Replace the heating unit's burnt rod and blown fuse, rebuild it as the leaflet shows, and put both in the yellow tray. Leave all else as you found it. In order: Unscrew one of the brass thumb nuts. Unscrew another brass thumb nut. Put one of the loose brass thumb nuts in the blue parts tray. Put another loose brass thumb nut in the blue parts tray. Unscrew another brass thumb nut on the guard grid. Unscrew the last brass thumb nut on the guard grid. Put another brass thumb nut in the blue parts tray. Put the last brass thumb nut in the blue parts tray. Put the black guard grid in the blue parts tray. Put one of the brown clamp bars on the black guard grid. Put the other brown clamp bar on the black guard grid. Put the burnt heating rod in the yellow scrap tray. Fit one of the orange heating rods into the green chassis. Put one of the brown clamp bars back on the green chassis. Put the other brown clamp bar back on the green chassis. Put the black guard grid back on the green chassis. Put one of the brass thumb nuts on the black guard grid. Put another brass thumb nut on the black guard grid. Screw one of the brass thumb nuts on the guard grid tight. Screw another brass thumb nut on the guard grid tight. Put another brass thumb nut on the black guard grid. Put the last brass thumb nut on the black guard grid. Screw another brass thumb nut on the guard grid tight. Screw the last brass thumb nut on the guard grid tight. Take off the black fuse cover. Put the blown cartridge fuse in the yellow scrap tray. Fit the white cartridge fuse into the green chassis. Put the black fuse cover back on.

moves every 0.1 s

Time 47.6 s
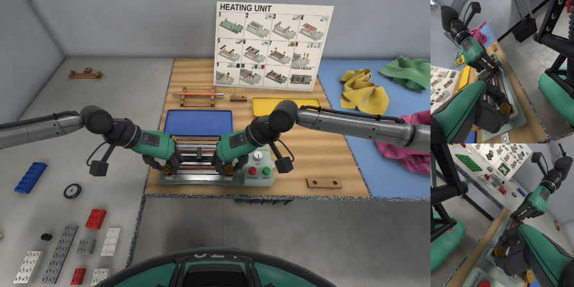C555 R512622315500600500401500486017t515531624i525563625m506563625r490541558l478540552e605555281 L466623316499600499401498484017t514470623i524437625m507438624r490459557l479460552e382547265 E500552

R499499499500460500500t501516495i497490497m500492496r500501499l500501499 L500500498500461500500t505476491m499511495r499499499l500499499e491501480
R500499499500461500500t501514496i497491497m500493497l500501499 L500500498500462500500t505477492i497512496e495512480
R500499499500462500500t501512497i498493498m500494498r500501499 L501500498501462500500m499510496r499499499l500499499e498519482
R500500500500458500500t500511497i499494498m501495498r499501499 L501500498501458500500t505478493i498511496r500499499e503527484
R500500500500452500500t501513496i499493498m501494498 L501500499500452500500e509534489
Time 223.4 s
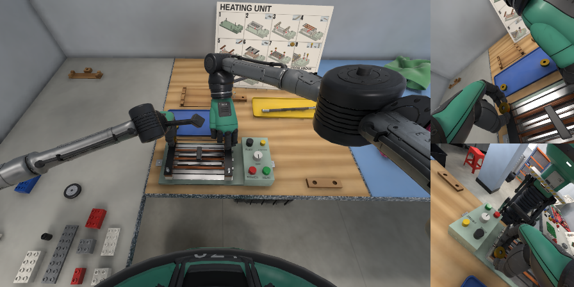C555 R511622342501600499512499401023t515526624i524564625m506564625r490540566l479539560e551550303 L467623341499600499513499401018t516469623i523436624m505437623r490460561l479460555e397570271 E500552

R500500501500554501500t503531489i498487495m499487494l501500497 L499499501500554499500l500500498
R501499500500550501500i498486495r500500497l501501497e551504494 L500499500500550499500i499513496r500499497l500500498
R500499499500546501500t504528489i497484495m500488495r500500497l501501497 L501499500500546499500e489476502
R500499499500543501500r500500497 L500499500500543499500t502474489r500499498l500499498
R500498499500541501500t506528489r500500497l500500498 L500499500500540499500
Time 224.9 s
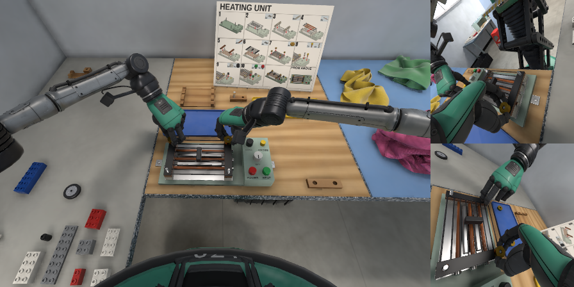C555 R512622339500600500430500571017t514531624i524564625m506562624r490542556l478542551e601551286 L467623342500600501429500570017t515469623i524436624m506437624r490458556l478458551e410558290 E500552

R499500499501546500500 L500499498500546501500
R499499499500551499500t506524491i497486495m500491496 L500499498500551501500
R499499500500554499500t506523492 L500499498500554501500e537490517
R499499500501556499500t506521493i498487496m500492497 L499499498500556502500
R499499500501556499500i498488496m500493498e455523512 L499499498501556502500
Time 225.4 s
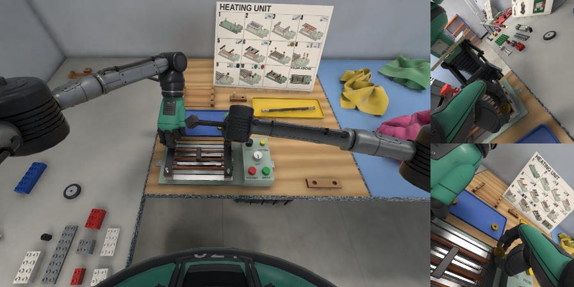C555 R510623339499600501520500598017t515530624i524563625m506561624r490543556l478542551e590564288 L467623342501600501519499598017t515469623i524436624m506437624r490458556l478458551e429553300 E500552

R499499500500549499500t505521493m500494498 L499499499500549501500e513485507
R499499500500528498500t505519494i498490497m500495498 L498499499500528501500
R499499500500509498500t505518494m500496498 L498499499500509502500
Rt505517495i499491497
Rt504516495
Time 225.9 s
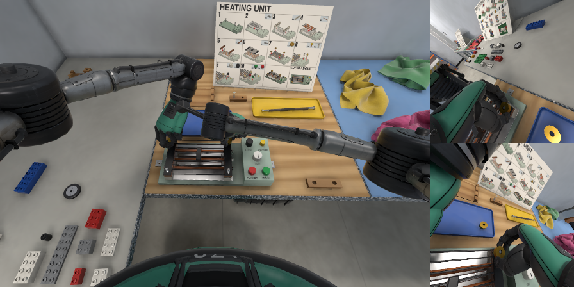C555 R510622340500600501553499585018t515530624i524563625m506561624r490543556l478542551e578569290 L467623341501600500552500585017t515469623i524436624m506437624r490458556l478458551e432549302 E500552

Rt503511497i499494498m500497499 Lt501482494i498509497m500505498r500499500
Rt501503500i500499500m500499500 L497499499500498500500t500496499i500502500m500501500r500499500
R499500500500498500500t500499500i500501500m500501500 L497499499500497500500t500501500i500499500m500499500r500501500
R499500500500496500500t500499500i500502500m500502500 L498500499501496501500t500501500i500498500m500498500r500501500
R499500500499489499500t501499500i500502500m500502500 L498500499501489501500t500500499i500497500m500498500
R499500500499470499500t501498500i500502500m500502500 L499500500500470500500t501500499i500497500m500497500
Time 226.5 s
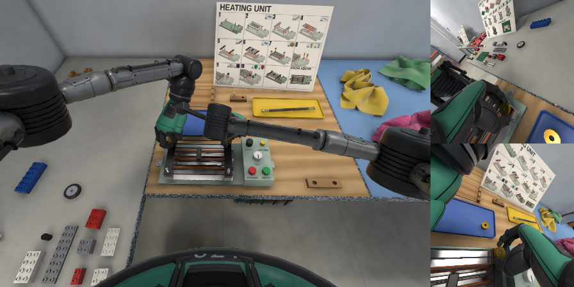C555 R510623340500600501545499589023t514527624i524566625m506564625r490543556l478542551e580569290 L467623341500600501544499590023t514473624i524434624m506436624r490458556l478458551e432550302 E500552

R500500500500453500500t501494500i500506500m500508500r500499502l500499501e540480492 L499500500500453500500t501506500i500494501m500494501r500501502l500501501e487506495
R501500499500446500500t500493500i500506500m500510500r500497503l501497503 L499500500500446500500t501507501m500494501r500503503l501502505
R501500499500444500500t500495500i500505500m500507500r500498506l501498505 L499500500500444500500t500506501m500495501r500501506l500501504
R500500499499445501500t500498500r500499504l500499503e528474493 L499500499500445500500l501502504e460506484
R500499499499448501500l500500502e518469501 L499500500500448500500t500500501i500499500m500498500r500500503l500501504
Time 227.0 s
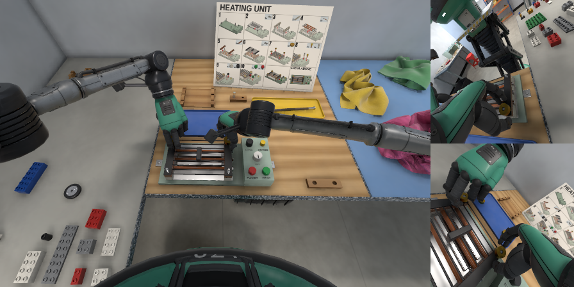C555 R511623339501600500452500588037t515521624i524572625m506573625r490540561l479539555e599557286 L467624342499600501452499588036t515480624i524428625m506428625r490460562l478460555e418554297 E500552

R501498501500456501500r500500502l500500502 L499499500500455499500t500499500r500500502l501501504
R501499501500463501500 L499500500500461499500t500499500r500500502
R501499501500465501500r500500502 L500499500500464500500r500500502
R501499501500465501500r500500502l500500502 L500499499500464500500r500500502l500500501e471497479
R500500501499465500500r500500502 L500499499501464499500
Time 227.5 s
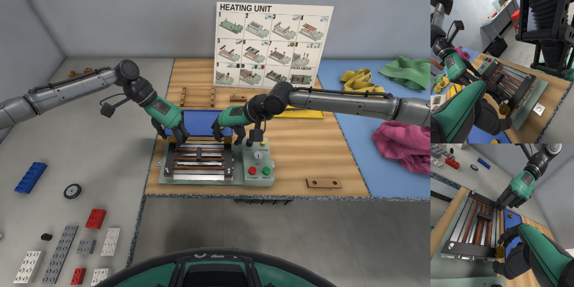C555 R512623340500600501406500533038t515520624i524573625m506573625r490540564l478539558e599548289 L466624341498600499405499532036t515479625i524427625m506427625r491460565l479461559e401554286 E500552

R499500501499464500500r500500502 L499500500501464499500
R499499500499461501500l501500501 L499500500500462500500
R500499499500459501500 L499500500500459500500e479489481
R500500499500459500500 L500500500501458500500
R500499500500460500500 L501499499501461500500
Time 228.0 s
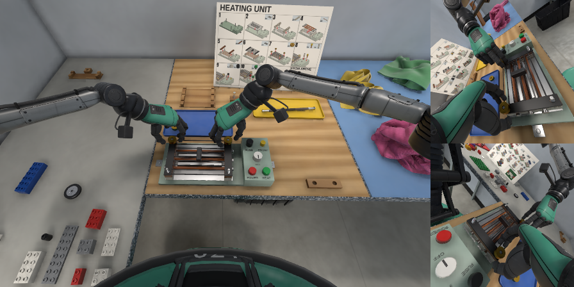C555 R512623341499600500408499462038t515520624i524573625m506573625r490540566l479539559e587553295 L466624342498600499408498460036t515479625i524427625m506427625r490460565l479461560e389550276 E500552

R500500500500462500500 L501499499501463499500e492507486
R500500501500462499500 L501499499500462499500e497522484
R500500500500457499500 L501500499500458500500e503534483
R500499500500453499500 L500499501501453501500
R501500500501449498500 L499499501501448501500
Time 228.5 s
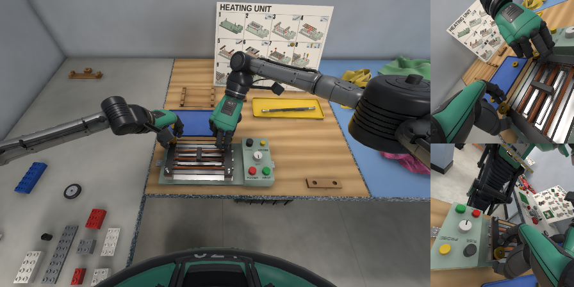C555 R511623341498600498462498408038t515520624i524573625m506573625r490540566l479539559e564553302 L466624341500600498462498407036t515479625i524427625m506427625r490460565l479461560e389561269 E500552

R501500500501446498500e451491504 L500499501501445501500
R501500501501445499500 L500500501501444501500
R501499502501447499500 L500499500500447501500
R501500501501465498500 L501499499500465501500
R501500500501487498500 L501500499
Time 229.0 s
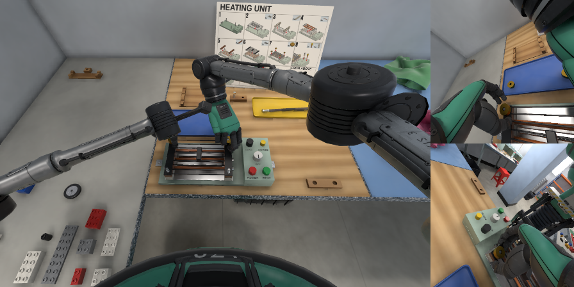C555 R510623342499600499548499413038t515520624i524573625m506573625r490540566l479539559e547550303 L467623341502600500550499413036t515479625i524427625m506427625r490460565l479461560e405575275 E500552

R501499500
L499500499499500501500
hold
L500500500
hold
hold
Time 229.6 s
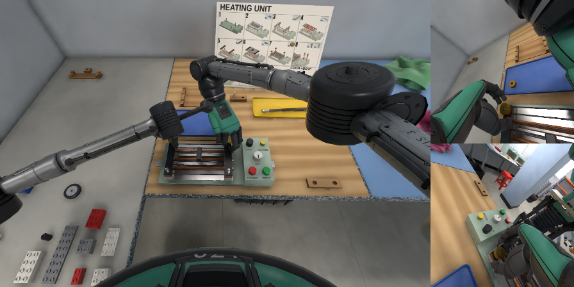C555 R510622342500600499550499413038t515520624i524573625m506573625r490540566l479539559e547549303 L466623341500600500551499414036t515479625i524427625m506427625r490460565l479461560e405575275 E500552

R500500501
hold
hold
hold
R501500500t500505500i500495500m500496500 Lt500495500i500505500m500504501
R501500500500502500500t500511500i500490500m500490500 L501500500500501500500i500510500m500510501
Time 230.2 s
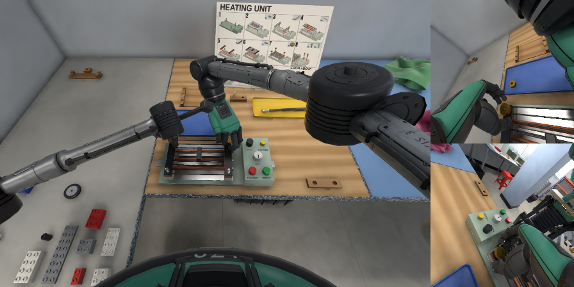C555 R511623342501600499550499413036t515521624i524572625m506573625r490540566l479539559e547550303 L466623341500600499551499414035t515478625i524428625m506428625r490460565l479461560e405575275 E500552

Rt500504500i500498500m500499500 L501500500500502500500t500495500i500505500
R500500500500502500500t501514496i499494498m500494498r500500498l500500498 L500500500500503500500t500495500i500506500
R499499500500503500500t500503500i500497500m500497500r500500501l500500501 L499500500500503500500t500496500
R499499499500506500500t500498501m500497501r500500501l500500501 L500500499500506500500t499500500i500501500
R500500499500524500500t500501500i500501500m500500501r500500501l500500501e507501500 L500500499500524500500t500489497i499504498m500507497r500500499l500500499
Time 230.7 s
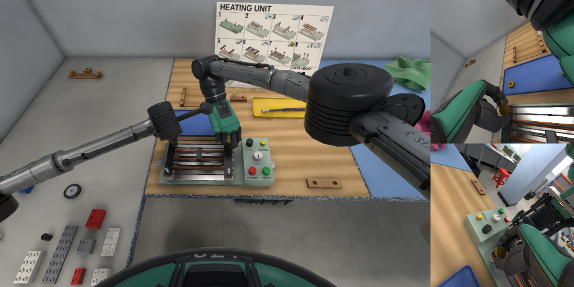C555 R511623342501600499544499410022t515528624i524564625m506566625r490540566l479539560e547550303 L467623341500600499545499411021t515473625i524437626m506436626r490460565l479461560e404574274 E500552

R500500500500544500500t501515495i499496498m500495497r500500498l500500498 L500500500500544500500t502478493i498510497m500512495r500500497l501500497
R500500500500554500500t503527490i498491496m500490495r500500497 L499499500500554500500t502474490i498513495m500514493
R500500499500554501500t504528489i498487496m500488495r500500497l501500497e548506498 L499499500500555499500t502473490r500500497l501499497
R500499499500550501500t504528489i498486496m499488496r500500497 L499499499500550499500t500473490i498513496m499514494r500500497l501500497e479471495
R500499499500545501500r500500497l501501497 L499498499500545499500t500474490
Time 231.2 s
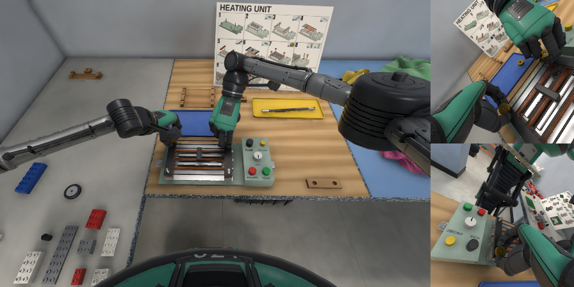C555 R511623342500600499456499410018t514531623i524564625m506564624r490540563l479539557e565553302 L466624341499600499457498410017t517470624i524438625m506438625r491460561l479461556e389561269 E500552

R500499499500542501500i498485495r500500497 L499498499500543499500t500476491i498512496r500500497l500500498
R499499499500541501500t505528488r500500497l500500498e544501487 L499499500500541499500t500479493i498511496m500512495r499500497l500500498
R499499500500540501500t505526490i497486496m500490496r500500497l500500498 L498499500500540499500t500482494i499509497m500511496
R499499500501542500500t503519493i498490497m501494498l500500498 L498499500500542499500t499484495i499507497m500510496r499499498l500499498
R499499500501545500500r500501498l500501498 L499499500500545499500t499487496i499507498m500509497
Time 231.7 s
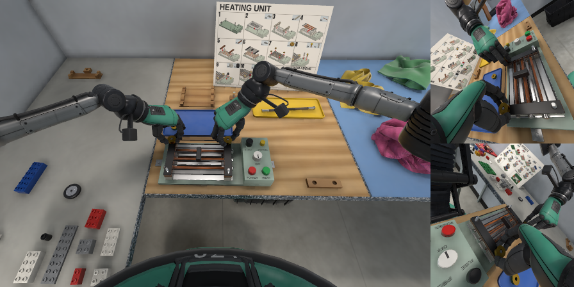C555 R512623341500600500405500468018t516531624i524565625m505563624r490540558l479540553e588553295 L466624341498600500406498466018t516470624i524437625m506437626r490460558l479461553e390556274 E500552

R500499500500545500500e532490484 L499499500500546499500t498488497
R500500500500541501500t503522492i498488496m500493497r500501498l500501499 L500499500499542499500t499486496i499508498m500511496r500498499l500499499
R500500500501538501500t503524491i497487496m499492497r499501499l500501499 L500499500499538500500t499485495
R499499499500536500500t504526490i497486495m499491496e512496492 L499499500500536501500t500486496i499507498m500510496l500499499e527498524
R499500500500536500500r499502499e508513489 L499499500500537501500t500487496i499505498m500509496r500499499
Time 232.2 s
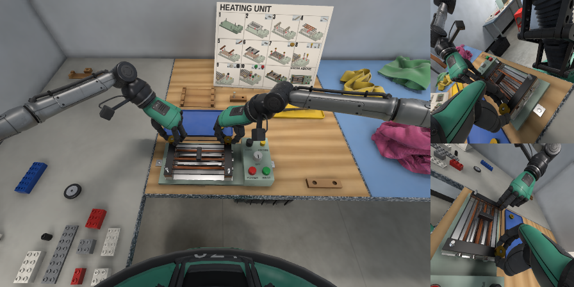C555 R512623340500600500409500542018t515531624i524564625m506563624r490542557l478541551e600549288 L466624341499600500409499541018t515471624i524438625m506437626r490458556l478459551e403559286 E500552

R499500501500538500500e504526486 L500499500500537500500
R499500501500541500500t504527489i498485495 L500499500500540500500e533493523
R499499501500547500500t504528489m500491497 L500499500500546501500t500485495m499510496
R499499501501552499500 L500499500500551501500t500482495i499507499
R500499502501555499500 L500499500500553501500t501481494i498507498m499511495e537490517
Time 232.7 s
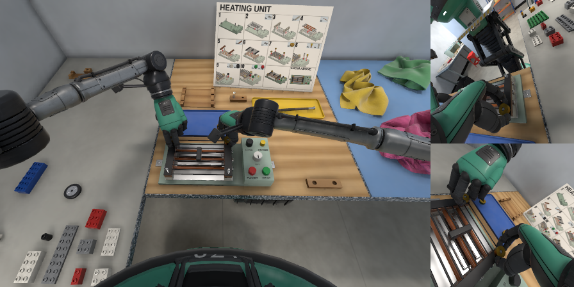C555 R511623339499600500468499595017t514531624i524563625m506563624r490543556l478542551e597563284 L466624341500600501468499595018t515471624i524439625m506438626r490457555l478458551e422556297 E500552

R500499502500556499500t505526489i497487495m500492497 L501499500500555500500t501480494
R500500502500556499500t505524491i497488496m500494498e454523512 L501499500500555500500t501482495i499506498m500510496
R500499502500549499500t505523492i498489496m500495498 L502499500500548501500t500484495i499505498m500509496e514485508
R500499501500529498500i498490497 L501499499500528501500
Rt506523492 Lt498485496m500508497
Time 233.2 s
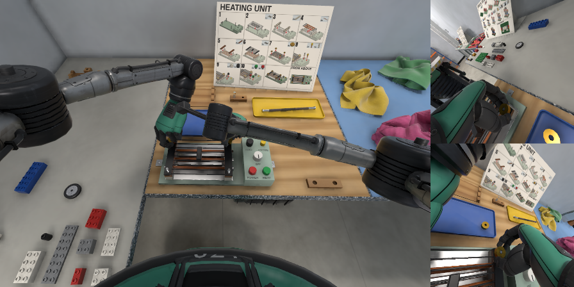C555 R510623340500600501551499586018t513530624i523563625m506563625r490543556l478542551e579573288 L467624341500600501551499586018t516471624i523438625m506438625r490457555l478458551e432550302 E500552

hold
Rm500495498 L501499499500500500500t498483495m500509497
Rt504515496i499493498m500497499 Lt499489497i500504499m500506498
Rt500504499i500498499m500499499 L501499499500499500500t500497499i500501500m500501499
R501500501499498500500t500499500i500501500m500501500 L501500499500498500500t500501500i500499500m500499500
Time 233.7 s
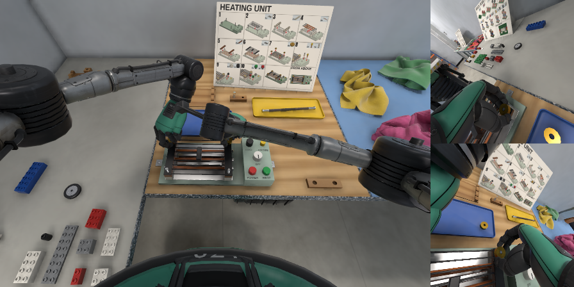C555 R510623340500600501552499585019t514529624i523564625m506563625r490543556l478542551e578573288 L467623341500600500551500586019t516472624i524438625m506438626r490457555l478458551e432549302 E500552

R501500501499496500500t500499500i500502500m500502500 L501500500500496500500t500501500i499498500m500499500
R501500500499489499500t500499499i500502500m500502500 L501500500500489500500t500502500i500498500m500498500
R501500500500470499500t500499499i500503500m500503500 L500500500501470500500t500502500i500497500m500498500
R501501500500453500500t501494499i500507500m500507500r500499502l500499501e540481492 L499500500501453500500t500506500i500493500m500491499r500501502l500501501e485505495
R501501499499446500500t501493500r501497503l501497503 L500500500500446500500t499505500i500492500r500502506l501502505
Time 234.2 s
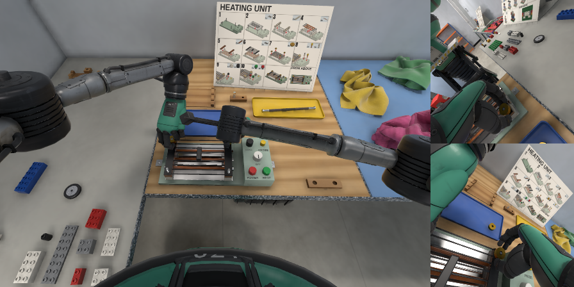C555 R510623340501600501522499598026t514526624i523567625m506566624r490543556l478542551e588568286 L467624341500600501521499598025t516475625i524435625m506435626r490457556l478459551e430551301 E500552

R501500498499445500500t501493501m501505501r500499505l501498505 L500500499500444499500l500501504
R501500498499444501500t501498501r500499503e529473494 L499501499500444499500l501502504e458506483
R500500499499446501500i501501501r500500502l500500502e520467503 L498500500500447499500r500500502l500501504
R501499500500454501500t500502500m500501500r500501503l500500502 L499499500500454499500r500500502l501501504
R501499501500461501500r500501504 L500499500500460499500r500500502l500499503
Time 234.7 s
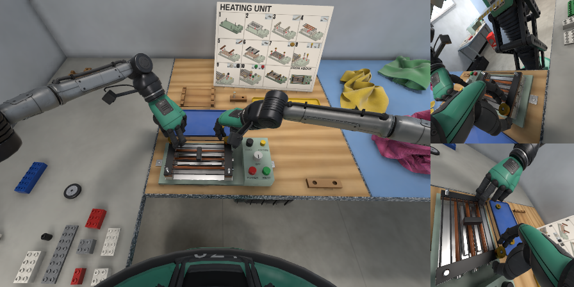C555 R512623340501600501424500565038t515520624i524573626m507572625r490541562l478539556e601554286 L467624341499600500424499565037t515480624i524428625m506427625r490459562l478461558e410554292 E500552

R502499501499463501500 L500499500501462499500r500500502l500500501
R501499501499463501500r500500502l500500502 L500500500501462500500r500500502l500500501
R500499500500462501500r500499501 L500500500500462500500r500500502e473494478
R499499500500461501500 L500500499500461499500
R499500500499459500500r500499501l501500501 L499500499501460500500
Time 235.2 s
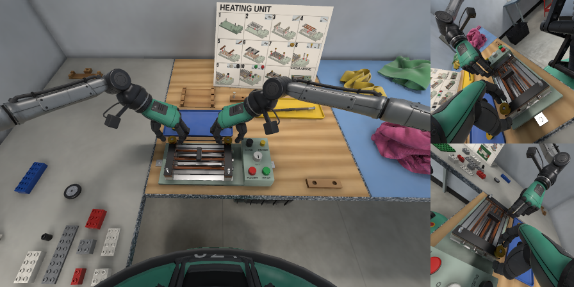C555 R512623341499600501400499500038t515521624i524573626m506573625r490541565l478539559e595553290 L466624342499600499400499498037t515480624i524427625m506427625r490460565l478461560e395553281 E500552

R499500500499458500500 L499501499501459500500
R500499500500459500500 L500499500501459500500
R500500500500461500500e464498517 L501499499501462499500
R500500500500463500500 L502499499501463499500e494511486
R500499500500460499500 L501500498500460500500e500528483
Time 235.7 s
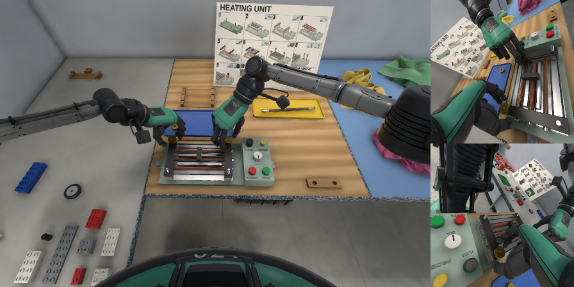C555 R512623342498600500427499432038t515521624i524573626m506573625r490541566l479539559e577555299 L466624341499600499428499431037t515480624i524427625m506427625r490459566l478461560e387552272 E500552

R500500500500455499500 L500500499500455500500e507537485
R500499500500451499500e447491511 L499500501501451500500
R500500500500448498500 L499500501501447501500
R500499501501445499500 L501499501501445501500
R501500500501444499500 L501500500500444501500
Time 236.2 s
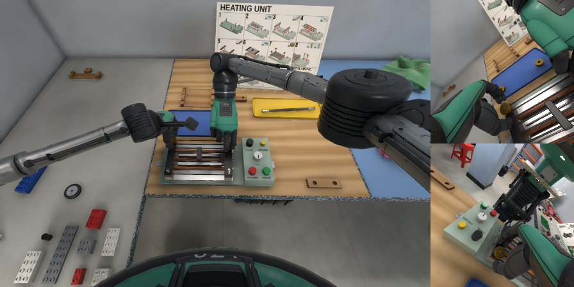C555 R511623342499600499501499400038t515521624i524573626m506573625r490541566l479539559e552551303 L466624341501600499502499400037t515480624i524427625m506427625r490459566l478461560e396569271 E500552

R501499501501455498500 L501500499500455501500
R501500501501477498500 L501500498500477502500
L500500499499493502500
L500500499
hold
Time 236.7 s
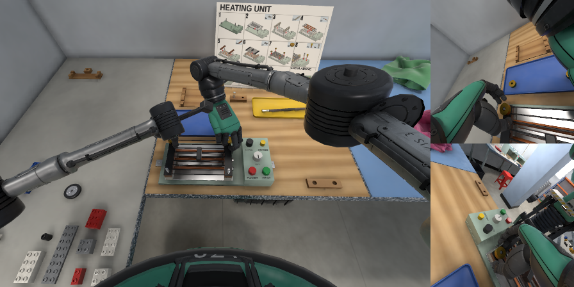C555 R510623342500600499550499414038t515521624i524573626m506573625r490541566l479539559e547550303 L466624341501600500552499414037t515480625i524427625m506427625r490459566l478461560e406576274 E500552

Rt500505500i500493500m500495500 Lt500495500i500504500m500505500
R500500500500501500500t500511500m500489500 L500500500500502500500t500489500i500510500m500510500
R500500500500502500500i500493499m500495500 Lt500493499i500502500m500503499
R500500500500503500500t500504500i500494500m500495500 L500500499500502500500t500499500i500501500m500501500
Rt500502499i499497499m500497499 L500500499500503500500t500501500i500503500m500504500
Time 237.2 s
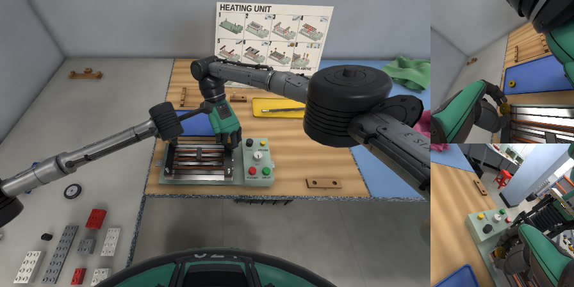C555 R511623342500600499548499412022t515529625i524565625m506566626r490541566l479539559e546550303 L467624341500600500549499413025t515473624i524432625m506432625r490459566l478461560e405576274 E500552

R500500500500502500500t501514496i499493498m500491497r500500498l500500498 L500500500t500492498i500505499m500505499l501500499
R500500500500513500500t503525491i498488496m499486494r500500497 L500500500500512500500t502479494i499510498m500509497r500500497l501500497
R500500499500534500500t504529488i498486495m499484493l501500497 L500500500500534500500t503470488i498514495m499512494e473481490
R500500499500549500500i498486495m499483493r500500497 L500499500500549500500r500500497l501500497
R500500500500554500500t503528488r500500497l501501497e541504499 L500499500500555500500t502472489i498514496m500513495r500500497l501499497
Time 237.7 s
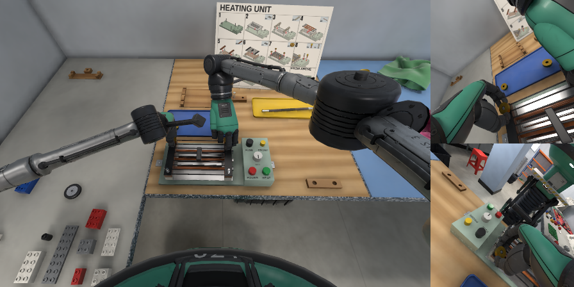C555 R511623342501600499505499400017t516531624i524562625m506564625r490540563l479539557e552553303 L467624341499600499507499400017t516469623i524437625m505437624r490460563l479461557e396569270 E500552

R500500500500552501500t502527489m499485493 L500499500500553499500i498514495
R500500500500548501500t502526490i497488496m499486494r500500497l500500498 L500499500499548499500r500500497l500500498e483472499
R500499500500544501500t501522492i497489497m500488495l500500498 L501500500499544499500t503474490r500500497l500500498
R500500500500542501500t501520493i498490497m501489496r500501497l500500498 L500500500500542499500t503475491i497512496m499512495l500500498
R500500500500540501500t501518494i498490497m501490496l500501498e542502486 L500500500500540499500t504476491r500499498l500499498
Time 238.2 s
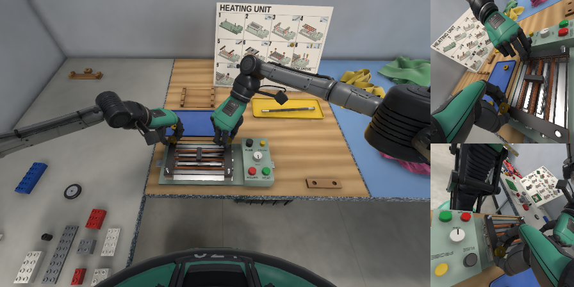C555 R512623342500600499431499428017t516531624i524563625m506564625r490540559l479540553e577556298 L466624341498600499432498427017t514469624i525437625m506437624r490460559l479461553e388557270 E500552

R500500500500540500500t500516495i498491497m500491497r500501498 L500500500500540499500t504477492i497511497m500511496
R500500501500543500500t500514496i498493498m500492497l500501499 L500500500500543499500t503478492m500510496r499499499l500499499
R501500501501546500500t501514496r499501499l500501499 L500499500500547499500t502479492r499499499l500499499
R501500501501545500500e530490485 L501499499499545499500t502480493i498511496m500509496
R501500501500541500500t501516495i498492497r500501499 L501500499500541500500r500499499l500499499
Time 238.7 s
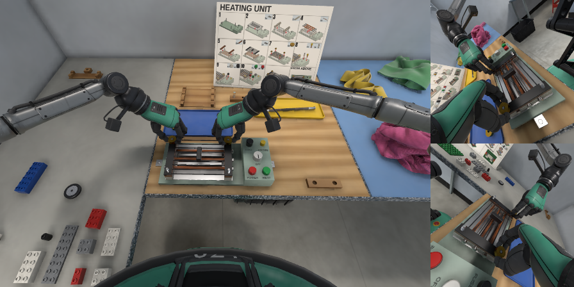C555 R512623340500600500400500508018t515530624i524563625m506564625r490542557l478541551e596553290 L466624342499600500400499506017t515469624i523436625m505437625r490458557l478459551e397559280 E500552

R501501501500539500500t501517495m499491497r500501499 L500500499500539500500
R501501500501538500500i498491497e511509487 L500499499500539500500t502477492i499512496m501510496r500499499e530498525
R501500500501539500500t501520493i498490497m500490496e506527482 L500499500500540501500t503476491m501511495
R501501501500541500500t501521493 L500499500500541501500t503475490i498512496
R501501501500546500500t501520493 L500500499500545501500e537491524
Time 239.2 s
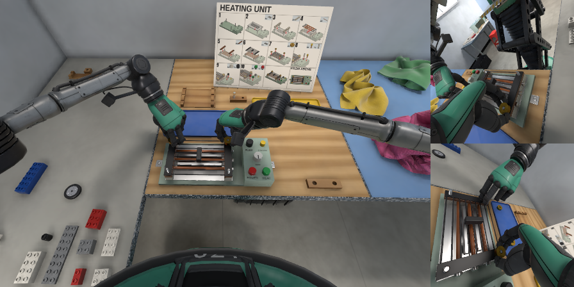C555 R511623340499600500432500573017t515531624i525562625m506563625r490543556l478541551e601559283 L467624342500600500431500573017t515469624i524437625m506437624r490457556l478458551e413558292 E500552

R500500501501550499500t501519494 L500499499500550501500t503476491
R500500501501554499500 L500499499500553501500i498511496m499510496
R501500501500556499500 L500499499500555501500
R501500501500556499500t502518495i498492498m499492497 L500499499501555501500e523489510
R500500501500553499500t502517495i498493498m499493497 L500499499501553501500e514483509
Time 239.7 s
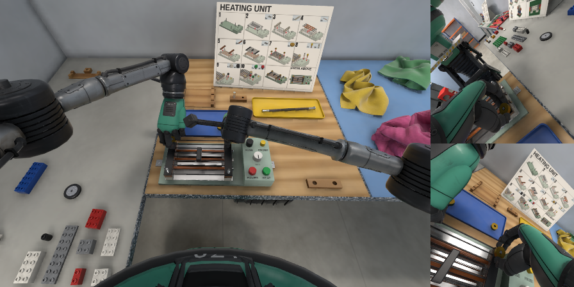C555 R510623340499600500524500597018t514529624i525561625m506562625r490543556l478541551e585573284 L467624341501600501523499597017t515470624i524437625m505438624r490457556l478458551e431553301 E500552

R500500500500535498500t502516495i498494498m500494498 L499499499500535501500
R501500499500513498500t502514496i498496498m500495498 L499499499500513501500t502477492i498510497m501508497
Rt502513496
Rm500495498
Rt501511497i499496499m500496498 Lt501482494i499508497m500507497
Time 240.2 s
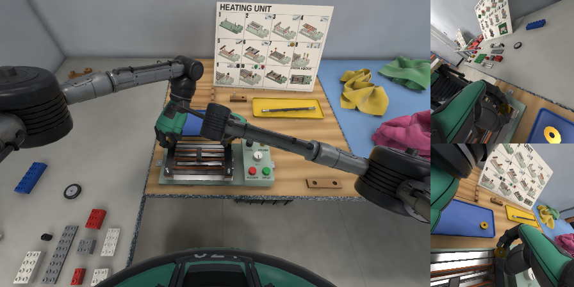C555 R510623340500600501553499585018t515529624i524562625m506563625r490543556l478541551e577576286 L467624341501600500552499586018t516470624i523437625m506437625r490457556l478458551e432550302 E500552

Rt500504499i500498499m500498499 Lt500493498i500503499m500503499
R500500500499498499500t500499500i500501500m500501500 L499500499501498501500t500501500i500499500m499500500
R500500500499497499500t500499500m500501500 L499500500501496501500m500499500
R500500500500493500500t500499500i500502500m500502500 L499500500500493500500t500501500i499498500m500498500
R500500500500476500500t500498500i500503500m500503500e523490498 L499500500500476500500t500501500i500497500m500497500e496501499
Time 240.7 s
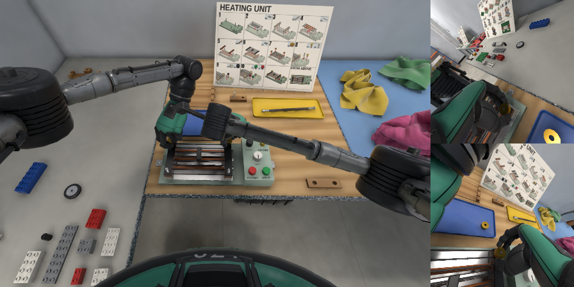C555 R510623340500600501548499588022t515527624i524564625m506565625r490543556l478541551e578576286 L467624341500600500546500589022t515473624i524435625m505436625r490457556l478458551e432551302 E500552

R500500500500457500500t500495500i500505500m500506500r500500501l500500501 L499500500501457500500t500505500i500494500m500494500r500500501l500500501
R501500499500447500500t500492500i500508501m500508500r500500503l500500503 L500500500501447500500t500507499i500493500m500493500r500500503l500502504
R501500498499444500500t500493500r500499504l500499503e541474491 L500500500500445500500t500506499m501494500r500501504l501503504
R500499498499444500500t500497500r500498507l501498506 L500499501500444500500t500503500r500502507l500501504
R500500499499444501500l500499503e524468501 L499499500500445499500r500501504l500500502e456504480
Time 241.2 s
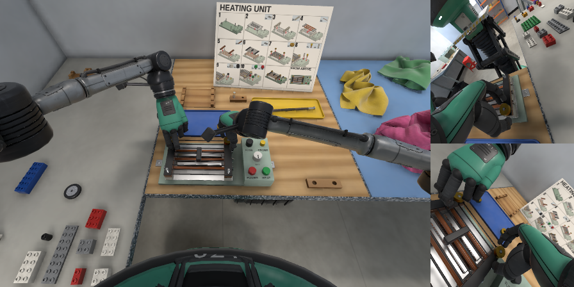C555 R511623340501600500458500591039t515519624i524572626m506573625r490541561l478540555e597564283 L467624342499600500457499590037t515480624i523428625m506428625r490459560l478461555e420554297 E500552

R500500500500450502500t500502500r500501503l500500503 L499500500500451499500r500499503l500500502
R501498501500458502500r500500502l500500502 L499500500501457499500t500499500r500500502
R500499500499461501500 L500500500501460500500r500500502l501500502
R499499498499461501500i501497499 L500499500501461500500e468497477
R498500496499460501500i502495499r500499501l501500501 L500499499501460499500r500501501l500500502
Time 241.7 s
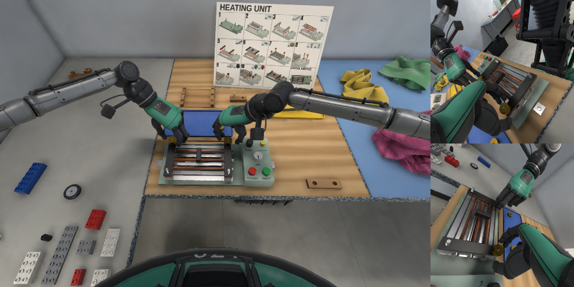C555 R513623342500600501405500532040t515521624i521578626m506573625r490541565l478540559e599554286 L466624341498600500405498530037t515479624i523428625m506428625r490459565l479460558e401555285 E500552

R497500493499459501500i503493499 L500499498501460499500r500501501
R497499492499457501500i503493499 L499498498501459499500r500501501l500500501
R499499496499456500500i501497499e468503518 L500499499501457500500l501500501e479488481
R499499500499458500500i500501500e464499519 L501500499500458500500
R499499501499460500500 L501499500501462499500e489498486
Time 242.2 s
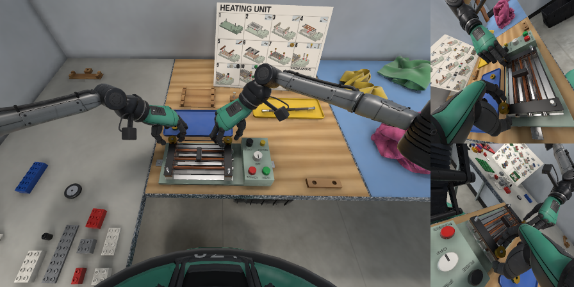C555 R512623341500600501407500463036t515521624i524570625m506573625r490540566l479540559e585557295 L466624342498600499408498461037t515479624i523428625m506428625r490460566l479461559e389550276 E500552

R499499500499462500500 L501500499501464499500e493513484
R499499499499460500500 L501500499500461500500e499526484
R499499499500455499500i500501500 L501499500501456500500e507535485
R499499500500451499500e447488512 L500499501501451501500
R499499500500448499500 L499499501501447501500
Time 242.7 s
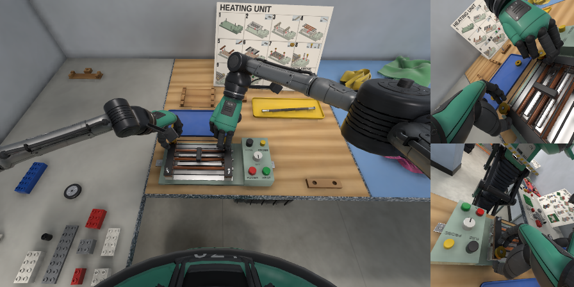C555 R512623342499600500460499408037t515521624i524573625m506573625r490540566l479540559e562554302 L466624341500600498460498408037t515479624i523428625m506428625r490460566l479461559e390563268 E500552

R499499500500445499500 L500499501501445501500
R499499500500444499500 L501499500501444501500
R500499500500453499500 L501499499500453501500
R500499500500474499500 L501499499500474501500
hold
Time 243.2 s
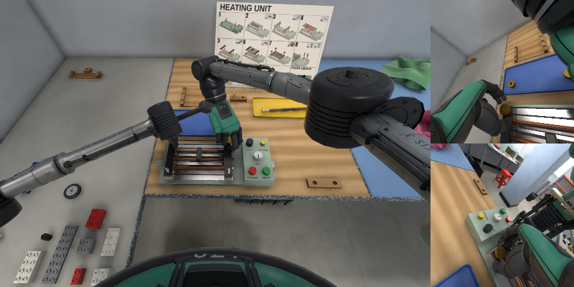C555 R510623342500600499550499413037t515521624i524573625m506573625r490540566l479540559e547551303 L466624341502600500551499414037t515479624i523428625m506428625r490460566l479461559e405576274 E500552

L500500499
hold
hold
R500499499500501500500t500502500i500499500m500499500 L500500500500501501500t500499500m500501500
R500499499500502500500t500507500i500494500m500493500 L500500500500502500500t500494500i500506500m500506500
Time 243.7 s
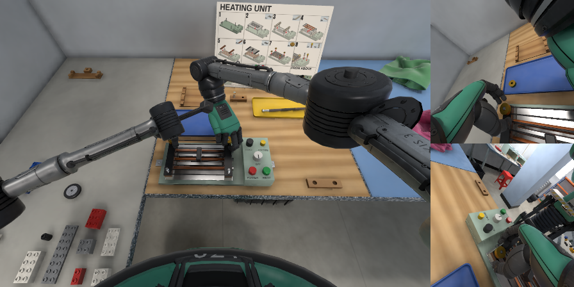C555 R510623342500600499550499413037t515521624i524573625m506573625r490540566l479540559e547551303 L466624341501600500551499414037t515479624i523428625m506428625r490460566l479461559e406576274 E500552

R500500500500502500500t500508500i500492500m501492500 L500500500500502500500t500492500i500508500m500507500
R500500500500503500500t501508498i499497499m500497499r500500499 L500500500500502500500t500493499i500503500m500503499r500500499l500500499
R500500500t500501500i500499500m500499500r500500501 L500500500500503500500t500501500m500501500r500500501l500501500
R501500500500506500500t500499500i500497500m500496500r500500501 L500500500500506500500i500504500m500504500r500500501
R501500500500525500500t500497501i500498501m500496501 L500500500500524500500i500503501m500503501r500500501l500500501
